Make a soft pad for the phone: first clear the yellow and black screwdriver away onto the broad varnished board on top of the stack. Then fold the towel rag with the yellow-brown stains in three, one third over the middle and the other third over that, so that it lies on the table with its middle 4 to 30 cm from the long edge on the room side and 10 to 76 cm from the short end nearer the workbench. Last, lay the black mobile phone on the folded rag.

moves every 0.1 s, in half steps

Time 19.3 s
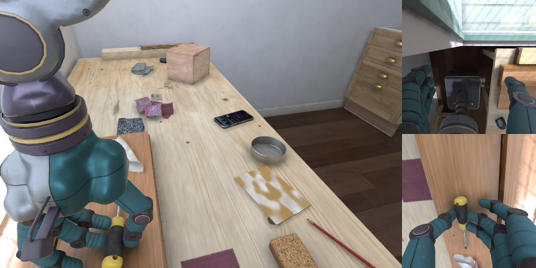C535 R457598309500600501401500485028t500450736i537541737m500506730r463504729e536441342 L434560174501600500476500597202t500620732i537383734m500383734r463383734e512397148

Rm500506503r500514506
Rt500479501i500498498m500507500r500507500
Rt500476501m500506499r500506499
R501498498t500473501m500506499r500506499
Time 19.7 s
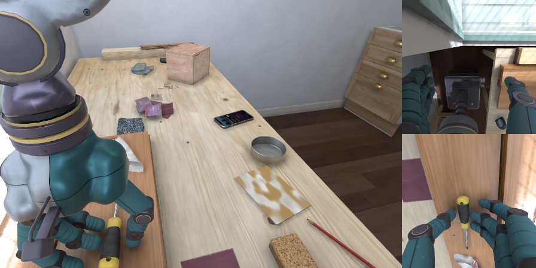C535 R457598309500600501401500485047t500441737i537539735m500516733r463516733e536440342 L434560174501600500476500597202t500620732i537383734m500383734r463383734e512397148

Rt500475499m500507500r500508500
Rt500479497m500509500r500508500
Rt500485496m500510501r500509501
Rt500506497m500511501r500510501
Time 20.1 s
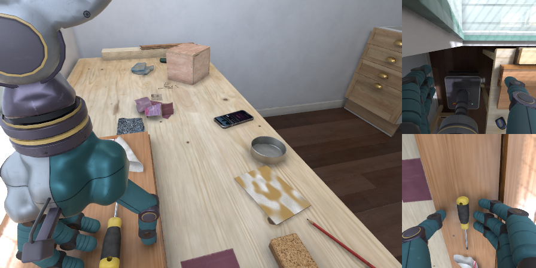C535 R457599309500600501401500485078t500417735i537538735m500524732r463525733e536441342 L434560174501600500476500597202t500620732i537383734m500383734r463383734e512397148

Rt500513499m500511502r500511501
Rt500516499m500510502r500509501
Rt500512499m500506501
Rt500508499m500503500
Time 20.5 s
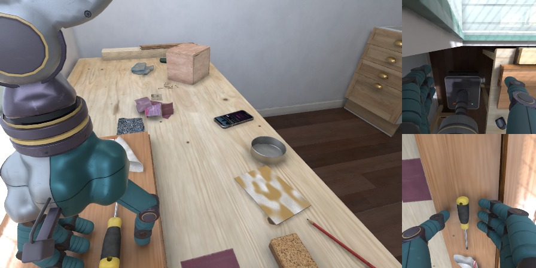C535 R457599309500600501401500485079t500431733i537538735m500537735r463537734e536441342 L434560174501600500476500597202t500620732i537383734m500383734r463383734e512397148

hold
hold
R504476499
R508454500500498500500
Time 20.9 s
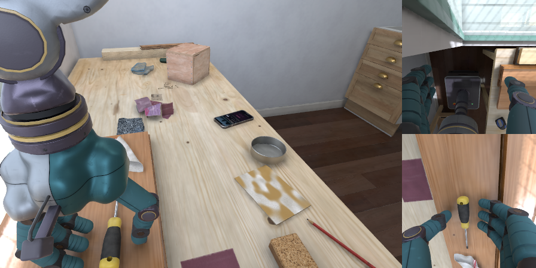C535 R457596309500600501401500485076t500434732i537538735m500538735r463538734e537440342 L434560174501600500476500597202t500620732i537383734m500383734r463383734e512397148

R530440505500488500500
R559444512500476500500
R587464520500458500500
R602482522500446500500
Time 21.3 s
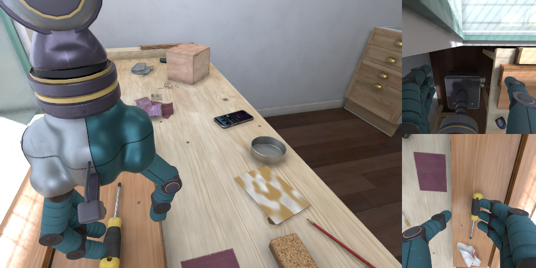C535 R469587312499600502407500464076t500434732i537539735m500539735r463538734e548429341 L434560173501600500476500597202t500620732i537383734m500383734r463383734e512397148

R611494524500442498500e574466500
R611496526500444498500
R611498524499446496500
R611500524501446496500
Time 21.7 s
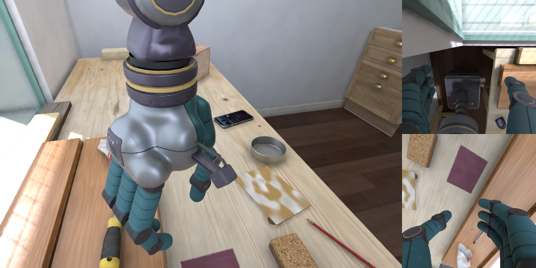C535 R491587317498600501429499430076t500434732i537539735m500539735r463538734e564421340 L434560173501600500476500597202t500620732i537383734m500383734r463383734e512397148

R609500525501446498500
R609502525501448498500e567472486
R611506522501448498500e562474485
R609510523501448498500e558480486
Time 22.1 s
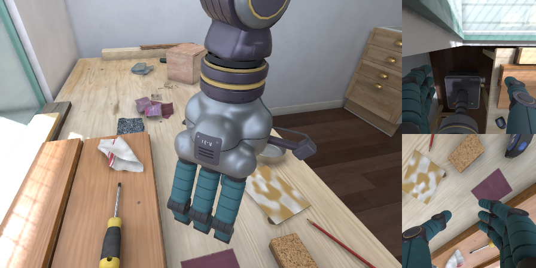C535 R513588322498600501461500408076t500434732i537539735m500539735r463538734e579414337 L434560174501600500476500597202t500620732i537383734m500383734r463383734e512397148

R609514523501448498500e559486488
R607516525501448498500e555490489
R607518525501448498500e552492487
R607518523501448498500e550494488
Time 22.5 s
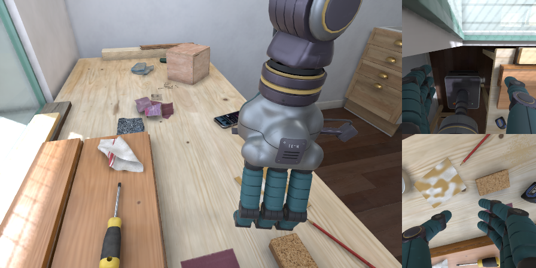C535 R534593327498600501498501400076t500434732i537539735m500539735r463538734e592411334 L434560174501600500476500597202t500620732i537383734m500383734r463383734e512397148

R607520523501448498500e546494487
R607518523501450498500e546496487
R600516521502452500500e565508488
R589514519502458500500e564514491
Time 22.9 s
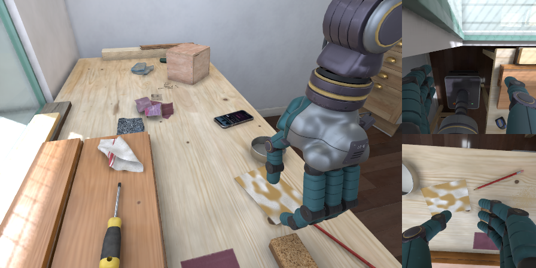C535 R554597332497600500534501406076t500434732i537539735m500539735r463538734e604410330 L434560174501600500476500597202t500620732i537383734m500383734r463383734e512397148

R570510516501468498500e548512494
R548508511501478498500e536514497
R524502504e523512501
hold
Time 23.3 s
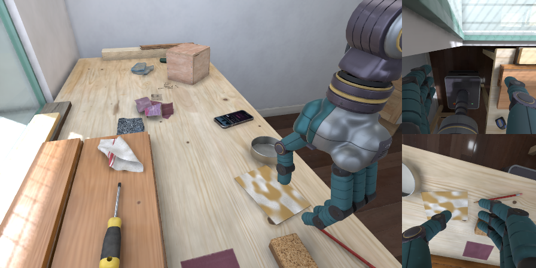C535 R562599334498600500547501412076t500434732i537539735m500539735r463538734e613411329 L434560174501600500476500597202t500620732i537383734m500383734r463383734e512397148

hold
hold
R502496500500500500500
hold
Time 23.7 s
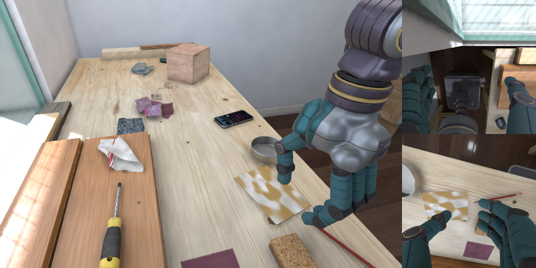C535 R562598334498600500546501411076t500434732i537539735m500539735r463538734e613411329 L434560174501600500476500597202t500620732i537383734m500383734r463383734e512397148

hold
hold
Rt500493500i500498500m500494502r500498500
hold
Rm500494502
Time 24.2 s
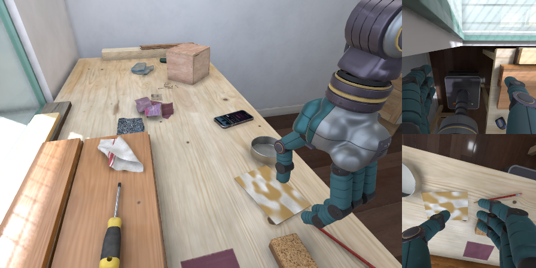C535 R562598334498600500546501411076t500429732i537537735m500534736r463537734e613411329 L434560174501600500476500597202t500620732i537383734m500383734r463383734e512397148

Rm500492500
Rm500491500
Rm500490499
Rm500490499
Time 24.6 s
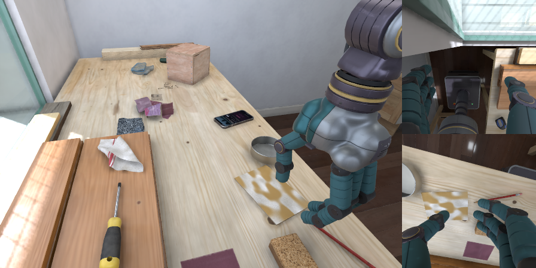C535 R562598334498600500546501411069t500428732i537537735m500525736r463536734e613411329 L434560174501600500476500597202t500620732i537383734m500383734r463383734e512397148

Rm500491498
hold
hold
R500516500502498500500
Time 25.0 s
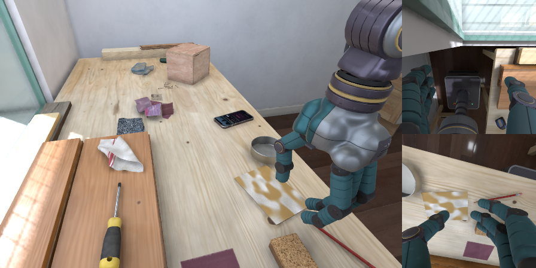C535 R562599334498600501546501411060t500428732i537537735m500516735r463536734e613411329 L434560174501600500476500597202t500620732i537383734m500383734r463383734e512397148

R499536502501498498500m500499500
R498550500
R500546500
R500534500
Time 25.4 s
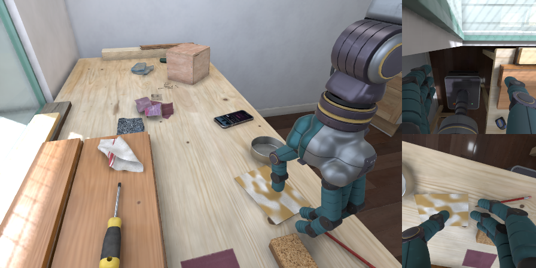C535 R562609334499600501547501412059t500428732i537537735m500516735r463536734e616423335 L434560174501600500476500597202t500620732i537383734m500383734r463383734e512397148

R502522500
R501512498
R503510497
R502508500
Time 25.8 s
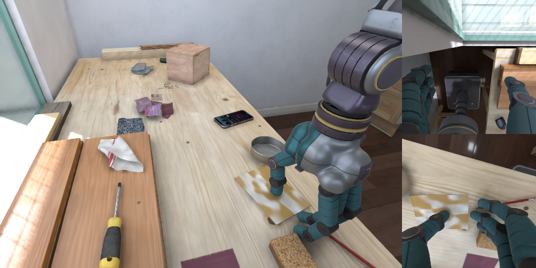C535 R562612334500600501547501412059t500428732i537536735m500516735r463536734e618428337 L434560173501600500476500597202t500620732i537383734m500383734r463383734e512397148

R502506500
hold
R502504500
Rr500500501
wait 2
